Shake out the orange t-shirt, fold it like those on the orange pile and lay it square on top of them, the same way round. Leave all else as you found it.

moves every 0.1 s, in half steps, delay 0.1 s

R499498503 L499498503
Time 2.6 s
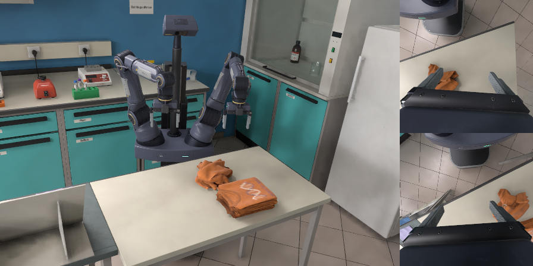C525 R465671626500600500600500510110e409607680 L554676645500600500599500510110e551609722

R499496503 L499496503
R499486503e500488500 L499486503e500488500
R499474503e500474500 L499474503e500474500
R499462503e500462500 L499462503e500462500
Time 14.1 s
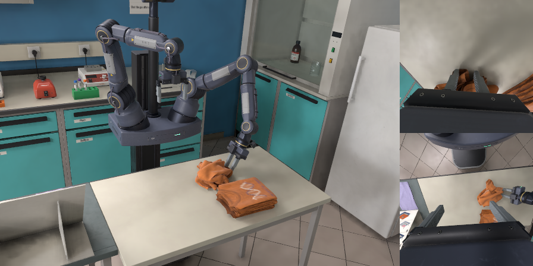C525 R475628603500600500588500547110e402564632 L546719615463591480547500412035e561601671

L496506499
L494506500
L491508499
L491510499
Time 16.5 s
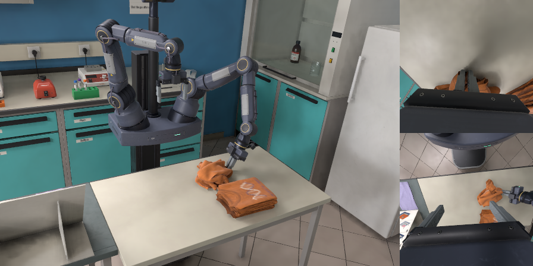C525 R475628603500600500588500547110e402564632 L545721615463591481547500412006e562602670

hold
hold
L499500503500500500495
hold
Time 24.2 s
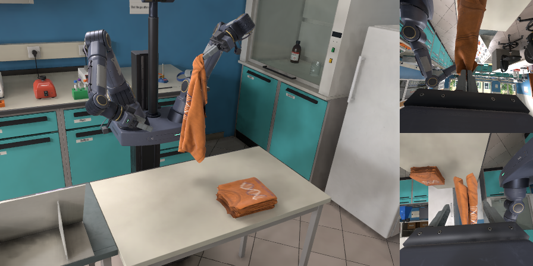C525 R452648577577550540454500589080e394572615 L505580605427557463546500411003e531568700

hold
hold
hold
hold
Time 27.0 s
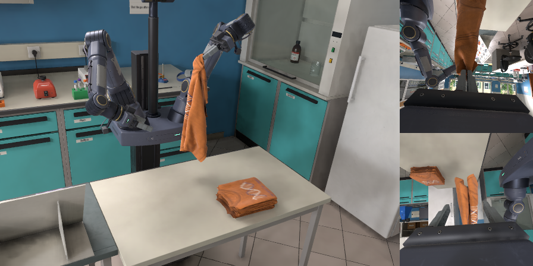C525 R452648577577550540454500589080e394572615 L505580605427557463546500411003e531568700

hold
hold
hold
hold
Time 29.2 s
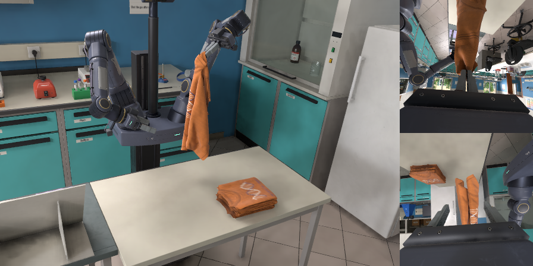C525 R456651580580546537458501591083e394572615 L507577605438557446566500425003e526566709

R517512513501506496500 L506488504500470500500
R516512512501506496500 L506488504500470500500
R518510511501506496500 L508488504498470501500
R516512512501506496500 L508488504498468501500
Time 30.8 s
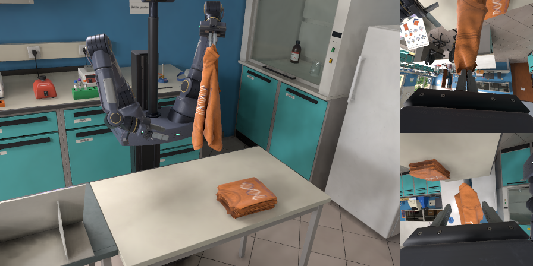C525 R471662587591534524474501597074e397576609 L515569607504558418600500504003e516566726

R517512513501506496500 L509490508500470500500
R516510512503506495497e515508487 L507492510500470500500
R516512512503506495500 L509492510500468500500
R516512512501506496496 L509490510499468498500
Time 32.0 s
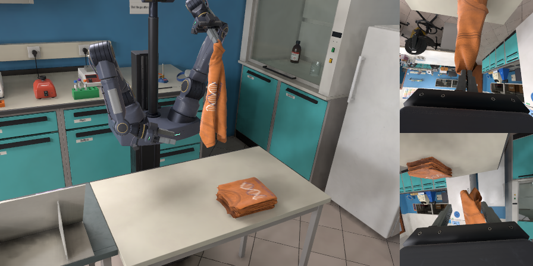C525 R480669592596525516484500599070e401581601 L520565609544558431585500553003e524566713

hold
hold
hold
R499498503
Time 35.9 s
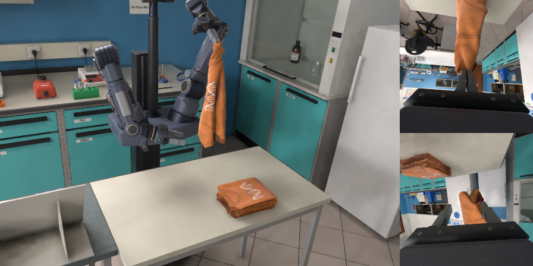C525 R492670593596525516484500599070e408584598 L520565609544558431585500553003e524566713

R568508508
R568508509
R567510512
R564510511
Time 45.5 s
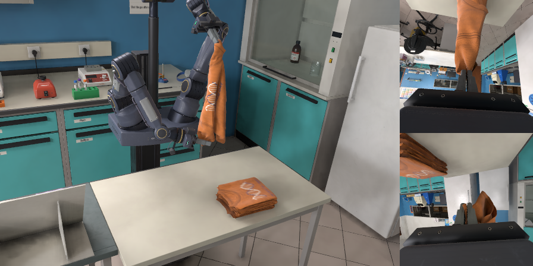C525 R519674595595528516483501599004e425589595 L520565610544560433583503556003e525566712

R440456477493494517500 L511506515507480523500
R443454481494494519500 L511506515506480525500
R444452482494496519500 L511508515506480525500
R444454482493496517500 L511508515506480525500
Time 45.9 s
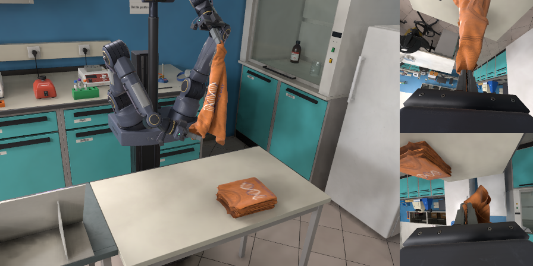C525 R507665591590540518479502598004e414578604 L523566612541570441573513567003e527566707

R444458482495496516500 L511508515505480523500
R446460482495494516500 L509510516506480525500
R446462484494494519500 L509512516506482525500
R447460486494494519500 L509512516506482525500
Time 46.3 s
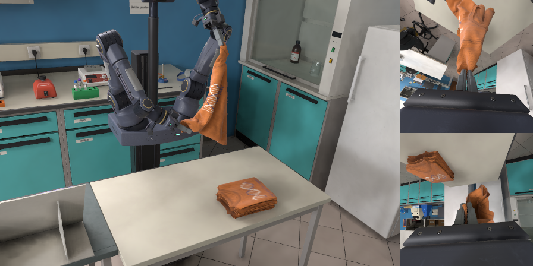C525 R494655587583552519476504597004e404570617 L526569615534581452558522578003e528567703

R450460489493496517500 L511512515505480523500
R450462487493496517500 L511512513506480525500
R454464488495494516500 L509512514506480525500
R456464489495494516500 L509512514506480525500
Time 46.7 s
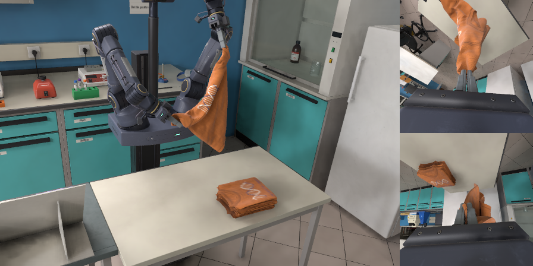C525 R485648584576562518473505596004e399567624 L528571617526587459544527585003e529567702

R456464493494496519500 L509512514507482523500
R455464496494496519500 L509512514508482525500
R456464495493496517500 L511514513506480525500
R458466495495496516500 L511516513505480523500
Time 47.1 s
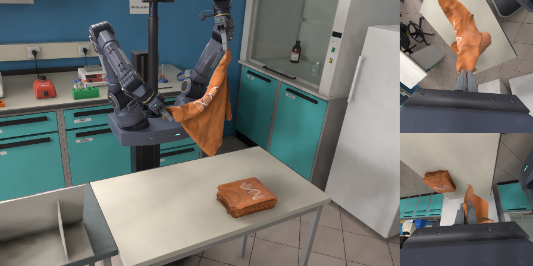C525 R474640582565574518469505595004e394566631 L530574620513594467525529593003e531568700

R461466496495494516500 L508520512505480523500
R461468496494494519500 L506524511506482525500
R461468496494496519500 L508528512506482525500
R463470497495496516500 L509530514506480525500
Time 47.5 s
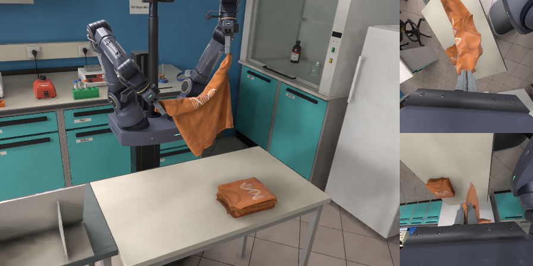C525 R467634581556581517465505594004e391565633 L532578622502596472508528596003e532569701

R463470497495494516500 L508534512506480525500
R463468497493494517500 L506540511506480525500
R466470498493496517500 L506540511505482523500
R466470498494496519500 L505540515506480525500
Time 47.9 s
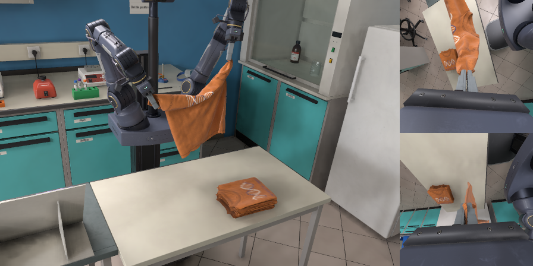C525 R459628580545588515461504592004e389565636 L534586624488596476490523597003e532569705

R468470498494496519500 L507542515506480525500
R470470497495496516500 L508544512506482525500
R470468497495494516500 L509548508506482525500
R470470499493494517500 L506548506506480525500
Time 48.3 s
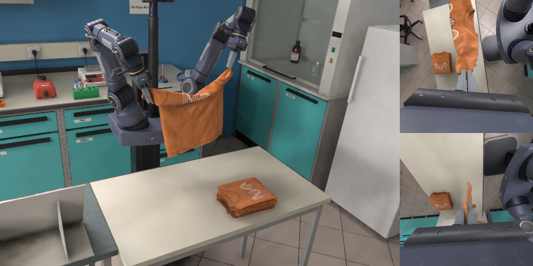C525 R453622579533594512459503591004e389565637 L535595626474594478473515595003e531568709

R473472500494496519500 L506552506505480523500
R474474504495496516500 L504550507505482523500
R480478502496496514500 L504542507504484520500
R486486502497498509500 L502530508504488513500
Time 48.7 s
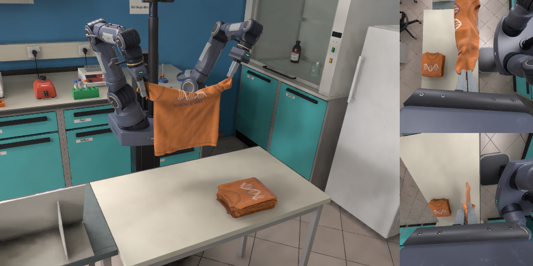C525 R447616579521597509455501589004e389565637 L537606627461589478459504591003e530568711

R492492502498498507500 L499514504502494508500
L499504503
hold
hold
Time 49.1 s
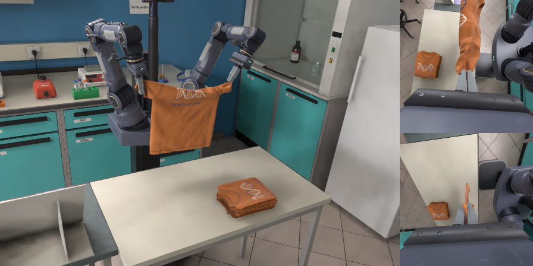C525 R445614579515599508454500589004e389565637 L538610627456587477454499589003e530568711

hold
hold
R496500501
L497498503
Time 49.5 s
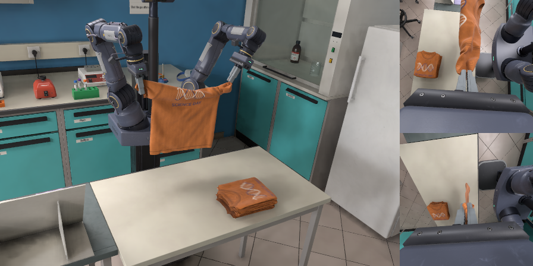C525 R445614579515599508454500589004e389565637 L538610627456587477454499589003e530568711

hold
hold
R499498503
hold
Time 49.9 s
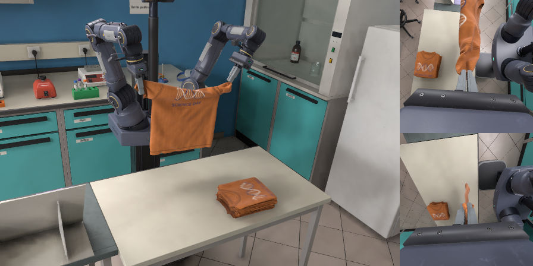C525 R445614579515599508454500589004e389565637 L537610627456587477454500589003e530568711

hold
hold
hold
hold
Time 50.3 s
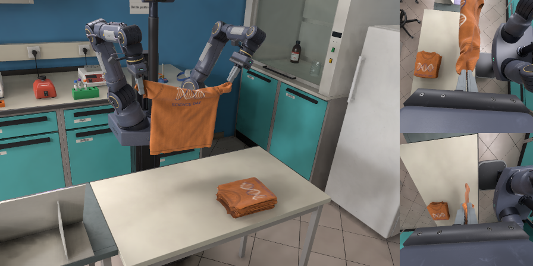C525 R445614579515599508454500589004e389565637 L537610627456587477454500589003e530568711

hold
hold
hold
R500438494 L499436492
R501376485 L502376480e546518460
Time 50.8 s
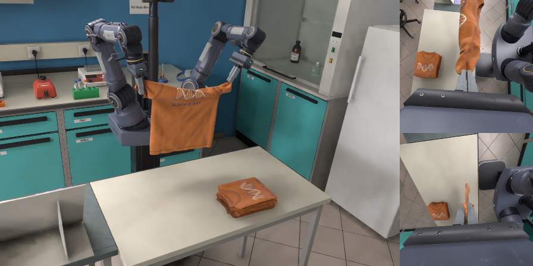C525 R445614579515599508454500589004e389565637 L537610627456587477454500589003e530568711

R505360484 L504360480e553522443
R504416492 L503418489e534516455
R499482503 L498482501
R494562514 L494556514
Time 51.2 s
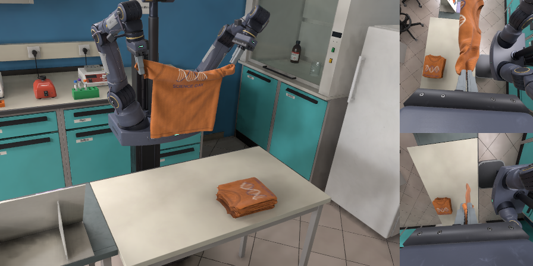C525 R446591576515599508454500589004e397565631 L538588623456587477454500589003e538572702

R495618523 L493608525
R495646529 L495636531
R496636527 L498626528
R497582516 L501576516
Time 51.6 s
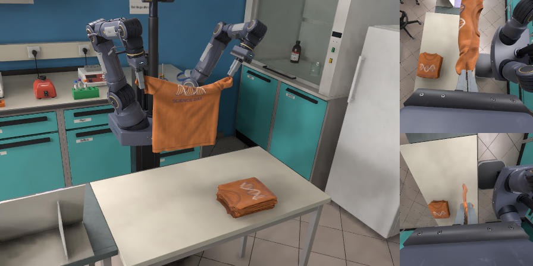C525 R445612580515598508454500589004e389565636 L537607627455587477454499589003e531569711

R499516503 L499512504
R501436485 L497432490
R504380473 L495374478
R506356467e558496471 L496348474
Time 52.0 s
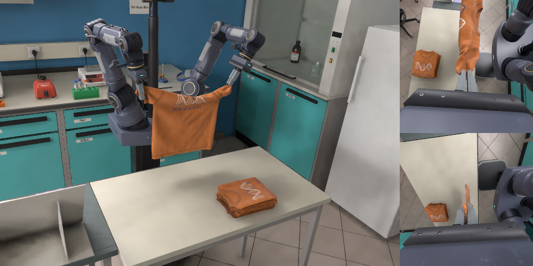C525 R445617580515598508454500589004e388565637 L537611628456587477454500589003e530568712

R505372471e565500468 L497366478
R504422486 L496420489
R498490501 L496492499
R493566517 L495570512
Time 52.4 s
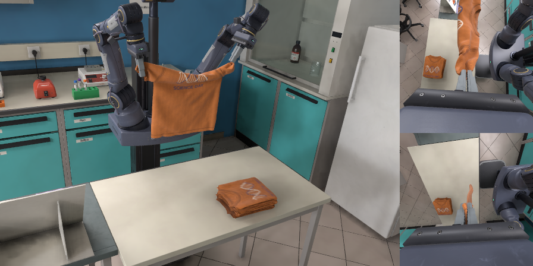C525 R447593574515599508454500589004e399565631 L537586623456587477454500589003e538571701

R490620526 L499626521
R490620528 L501628523
R495568516 L502574512
L501522504
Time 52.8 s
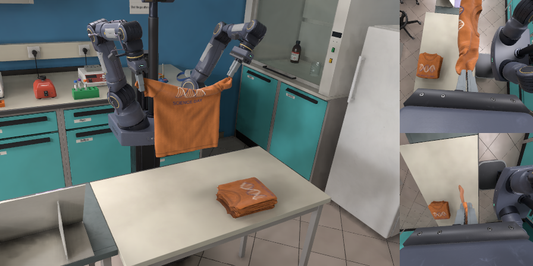C525 R445615579515598508454500589004e390565637 L537608627455587477454499589003e531569711

hold
R499498503
hold
hold
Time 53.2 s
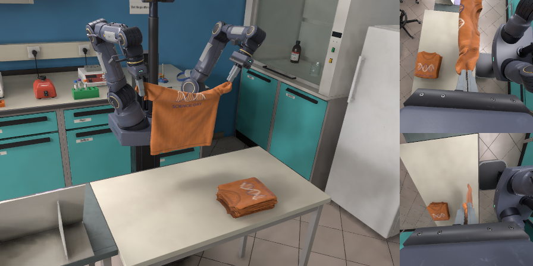C525 R446615578515598508454500589004e390565637 L537609627456587477454500589003e531569711

hold
B500499500
B500491500
B500477499
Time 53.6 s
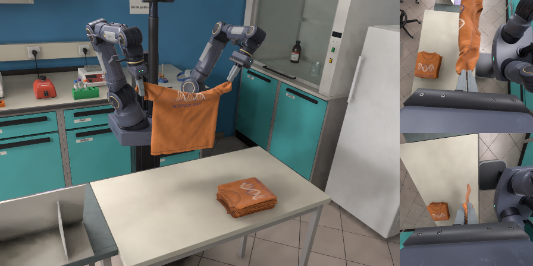C525 R446615578515599508454500589004e390565637 L537609627456587477454500589003e531569711

B501461499
B501449498
B501442498
B501439498
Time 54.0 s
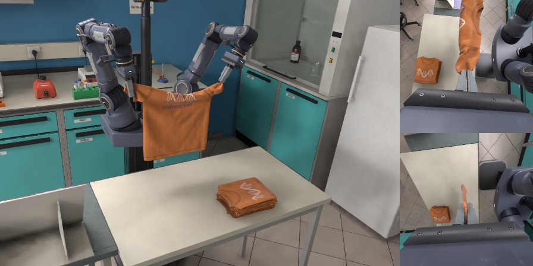C525 R433615571515599508454500589004e377565630 L524609619456587477454500589003e519569704

B501443499
B501452499
B501462499
B500476499
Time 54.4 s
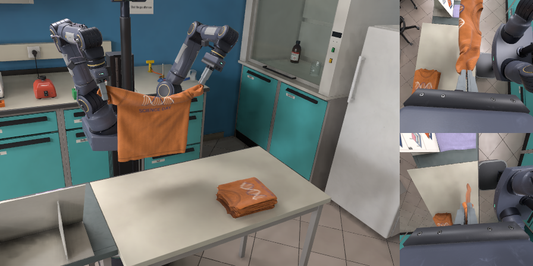C525 R409615559516598508454500589004e353565617 L501609607456587478454500589003e495569690

hold
hold
hold
hold
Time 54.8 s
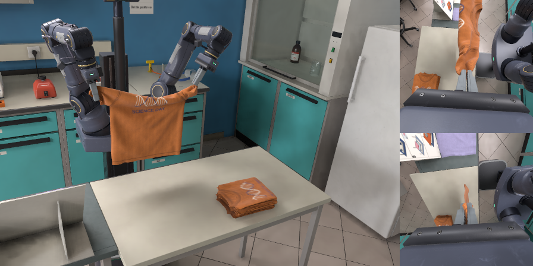C525 R406615558516598508455500589004e351565616 L498609605456587478454500589003e493569689

hold
hold
hold
hold
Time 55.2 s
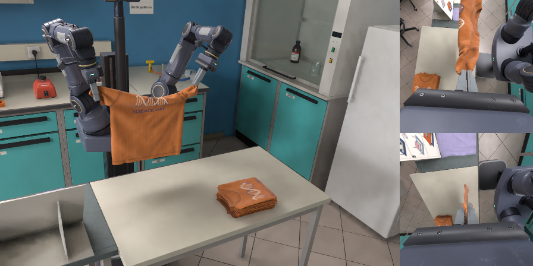C525 R406615557515598508455500589004e351565616 L498609605456587478455500589003e493569689

hold
hold
hold
hold
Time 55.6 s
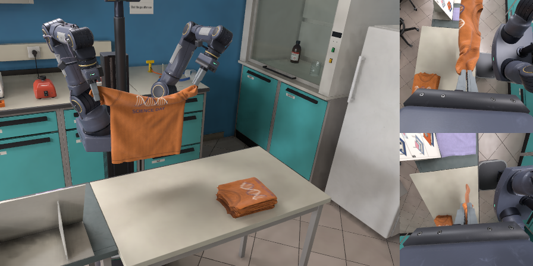C525 R406615558515598508455500589004e351565616 L498609605456587478455500589003e493569689

hold
hold
hold
hold
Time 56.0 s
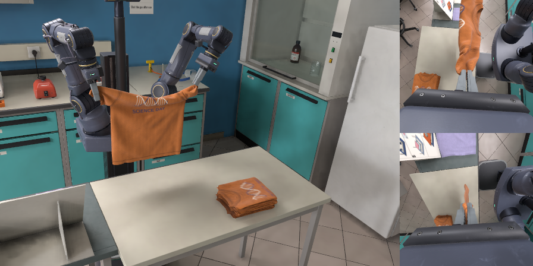C525 R406615558515599508455500589004e351565616 L498609605456587478454500589003e493569689

hold
hold
hold
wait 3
R490504516 L491506518
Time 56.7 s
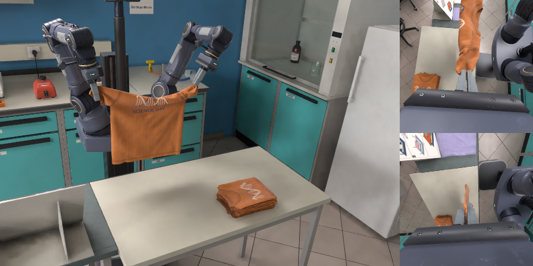C525 R406615558515599508455500589004e351565616 L498609605456587478455500589003e493569689

R483510533499500503500 L484514535501500497500
R471516553 L473522553
R461520563499500503500 L468530563501500496500
R457524562497500503500 L467536567503500495500
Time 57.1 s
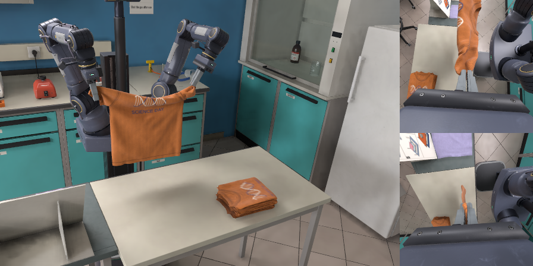C525 R401619567514599507455500589004e342566622 L494614614457588478454500589003e481565696

R460526557497500505500 L470538562
R467530553 L474540557503500497500
R474532548499498504500 L479540551503500497500
R479534540497498505500 L481540544503500495500
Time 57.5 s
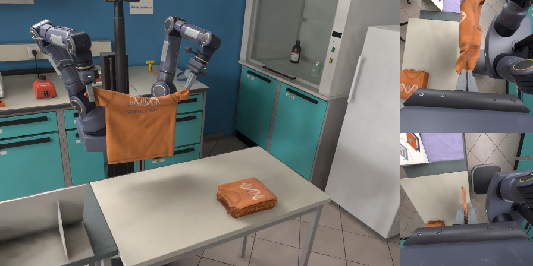C525 R395624577512599505455500589004e334569628 L489621625459589479454500589003e470564701

R484536535497500505500 L483544539503498495500
R486540528497500505500 L487546532503498495500
R486544521499500504500 L491548524
R490550514497500505500 L494554519503500497500
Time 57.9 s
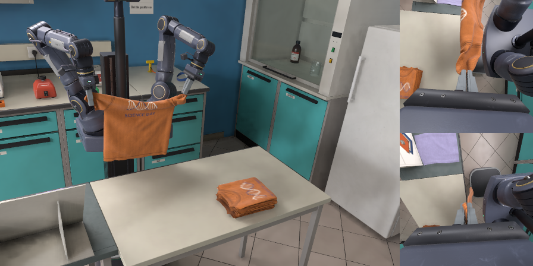C525 R392632583508600504454500589004e328571632 L486631632462590480454500589003e461564704

R492556509497500505500 L494558514503500495500
R494560508497500505500 L495562510
R492562509498500507500 L496562508501500496500
R494558508496500508500 L497558509503500495500
